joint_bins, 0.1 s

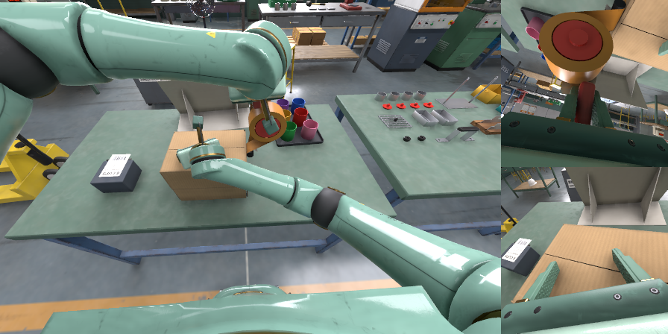R joints 53 -4 -67 90 22 -82 74, 542 152 968, 77 38 -52, 44 -90 0, 90. L joints 114 8 -97 99 86 -97 -52, 554 -43 1125, 74 -6 -67, 1 100 -8, 22. Torso joints 329. Base. Head -3 52. Camera 144 -5 1358, 62 -3 -79, -6 -100 0

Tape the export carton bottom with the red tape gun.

128 128 128 128 128 128 128 209 127 140 132 137 123 135 128 1 128 128 128 128 128 128
